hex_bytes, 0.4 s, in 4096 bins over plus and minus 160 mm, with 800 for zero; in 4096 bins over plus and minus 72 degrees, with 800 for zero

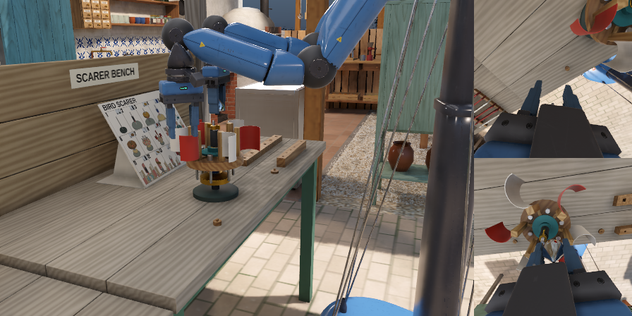R -61 203 1253, 0 100 0, 34 0 94, 38. L -132 220 1007, 0 100 0, 93 0 36, 44. Base. Camera 464, 0 27 96, 100 2 0

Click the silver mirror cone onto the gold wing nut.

8376EC8407F67FA801B49800800800800800800888800800800
